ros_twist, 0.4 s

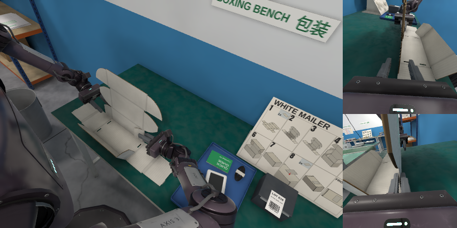R 446 124 49, -21 96 -19, 98 21 -6, 5. L 401 369 53, 19 -91 -36, -97 -22 6, 44. Base. Camera 174 -284 732, 50 46 -74, 74 -66 9

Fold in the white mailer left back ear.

right_twist: {linear: {x: 0.000, y: 0.002, z: -0.001}, angular: {x: -0.01, y: 0.00, z: 0.06}}
right_gripper: {position: 0.004}
left_twist: {linear: {x: 0.061, y: 0.015, z: -0.008}, angular: {x: -0.04, y: -0.02, z: 0.34}}
left_gripper: {position: 0.044}
cmd_vel: {linear: {x: 0.000, y: 0.000}, angular: {z: 0.000}}
